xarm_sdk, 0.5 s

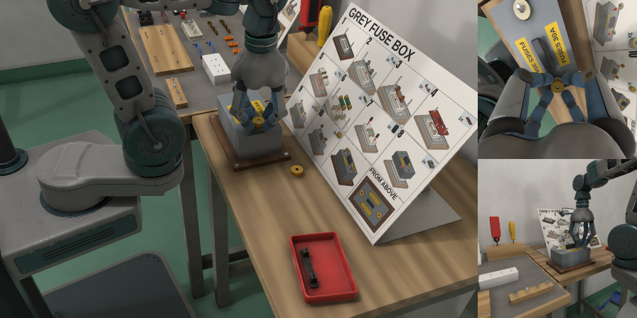R 425 -108 102, 0 0 -100, 21 -98 0, 29, tips 0 -24 157, 25 0 157, 0 24 157, -25 0 157. Base. Camera 29 -737 633, 37 66 -65, 87 -49 0
arm.set_servo_cartesian([424.9, -107.7, 101.8, 179.9, 0.0, 12.1])
arm.set_gripper_position(155)
arm.move_thumb(0.0, -24.1, 157.0)
arm.move_index(24.7, 0.0, 157.2)
arm.move_middle(0.0, 24.1, 157.0)
arm.move_ring(-24.5, 0.0, 157.3)
base.move(0.0, 0.0, 0.0)

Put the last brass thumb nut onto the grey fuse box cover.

arm.set_servo_cartesian([426.0, -110.4, 126.3, 179.9, 0.0, 16.1])
arm.set_gripper_position(180)
arm.move_thumb(0.0, -26.4, 157.1)
arm.move_index(26.0, 0.0, 157.2)
arm.move_middle(0.0, 26.6, 157.0)
arm.move_ring(-26.7, 0.0, 157.3)
